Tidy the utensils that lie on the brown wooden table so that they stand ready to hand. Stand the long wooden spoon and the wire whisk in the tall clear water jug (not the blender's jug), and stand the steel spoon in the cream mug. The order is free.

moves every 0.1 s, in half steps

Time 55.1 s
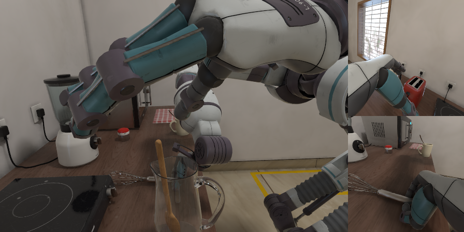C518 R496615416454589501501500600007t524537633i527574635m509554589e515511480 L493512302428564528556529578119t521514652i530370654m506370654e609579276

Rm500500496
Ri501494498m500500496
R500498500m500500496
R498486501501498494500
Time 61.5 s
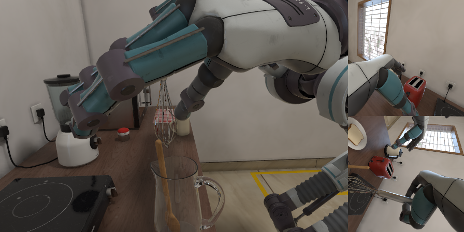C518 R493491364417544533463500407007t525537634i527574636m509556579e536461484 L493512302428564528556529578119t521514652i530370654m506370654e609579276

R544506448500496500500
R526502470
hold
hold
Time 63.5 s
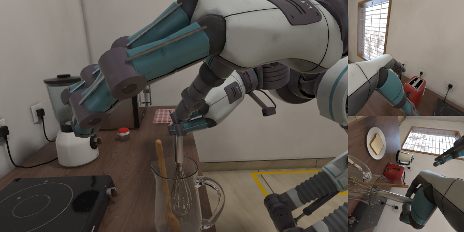C518 R498538359415543531465499406007t525537634i527574636m509556579e522489473 L494512302428564528556529578119t521514652i530370654m506370654e609579276

R512552504499500506500e485546489
R521530505497500509500e497516488
R529522507498500511500e499508488
R527512508498500511500e499510488
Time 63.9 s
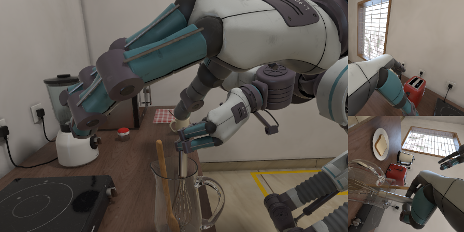C518 R502548360413539530465496406007t525537634i527574636m509556579e520495471 L493512302428564528556529578119t521514652i530370654m506370654e609579276

R523508506498500511500e496516491
R512502504e497512495
hold
hold
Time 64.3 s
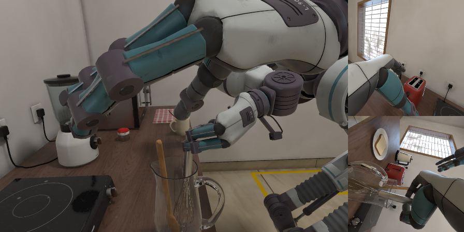C518 R505548361411535530466493406007t525537634i527574636m509556579e519498470 L493512302428564528556529578119t521514652i530370654m506370654e609579276

hold
hold
hold
R502508499t501504498i501496499
R502512499t500501499i500499499
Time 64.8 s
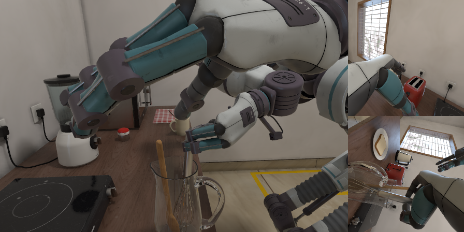C518 R505548361411535530466493406007t524537633i527574636m509556579e519498470 L493512302428564528556529578119t521514652i530370654m506370654e609579276

R500512500t500499500i500501500
hold
Rt500499500i500501500
Rt501499500i500501500
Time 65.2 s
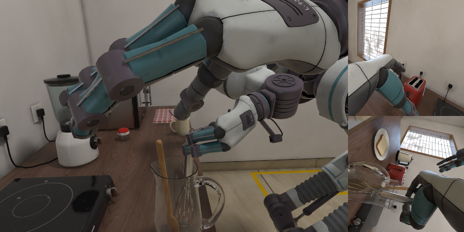C518 R505550361411535530466493406009t524536633i527575636m509556579e519498470 L493513302428564528556529578119t521514652i530370654m506370654e609579276

Rt501496500i500503500
R503496498t500493500i499508499m500499504
R517482493t500491502i499511500m500500507
R535466488t499493500i498510500m500500507
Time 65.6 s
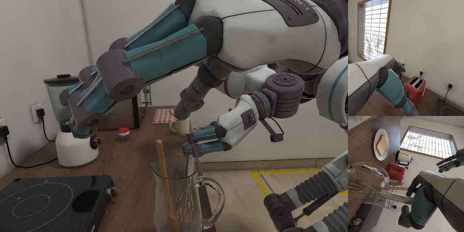C518 R506550361411535530466493406017t525530633i526581635m509555581e520498469 L493512302428564528556529578119t521514652i530370654m506370654e609579276

R555454484t500497500i499506500m500500507
R565450482t500501499m500499506e517476464
R573448486m500499505e520472462
R575448497e536434468
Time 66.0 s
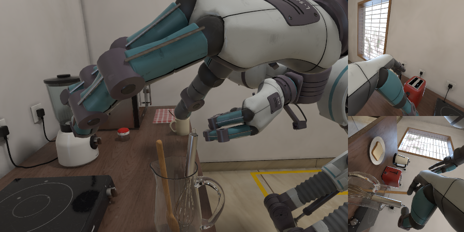C518 R518539357411535530466493406024t524527633i525589635m509555591e523493463 L493512302428564528556529578119t521514652i530370654m506370654e609579276

R579444513m500500502e542414481
R582442531e553396495
R575446543e543418507
R563454549e540424519
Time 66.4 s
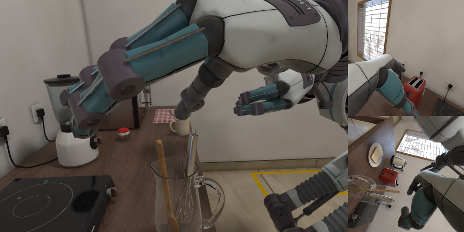C518 R532530361411534529466493406024t524527633i525589635m509555593e532474461 L493512302428564528556529578119t521514652i530370654m506370654e609579276

R542468539e531444517
R524482525e528454512
R510494510e515476504
R502498503
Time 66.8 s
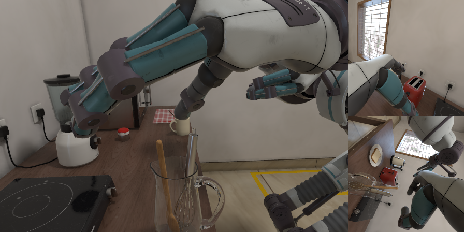C518 R541524368411535530466493406024t524527633i525589635m509555593e537465464 L493512302428564528556529578119t521514652i530370654m506370654e609579276

hold
hold
hold
hold
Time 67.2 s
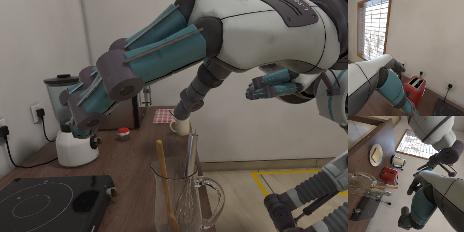C518 R540524368411535530466493406024t524527633i525589635m509555593e537465464 L493513302428564528556529578119t521514652i530370654m506370654e609579276

hold
hold
hold
hold
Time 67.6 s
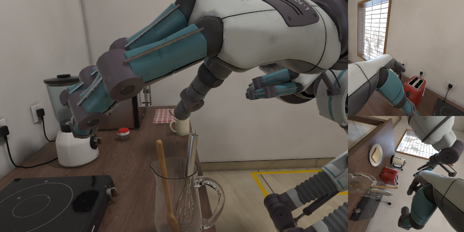C518 R540524368411535530466493406024t524527633i525589635m509555593e537465464 L493512302428564528556529578119t521514652i530370654m506370654e609579276

hold
hold
hold
hold
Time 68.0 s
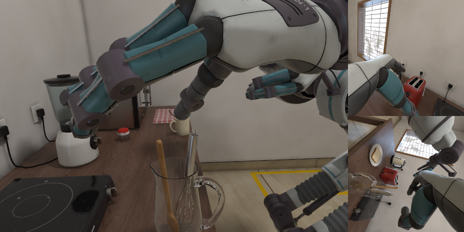C518 R540524368411535530466493406024t524527633i525589635m509555593e537465464 L493512302428564528556529578119t521514652i530370654m506370654e609579276

done
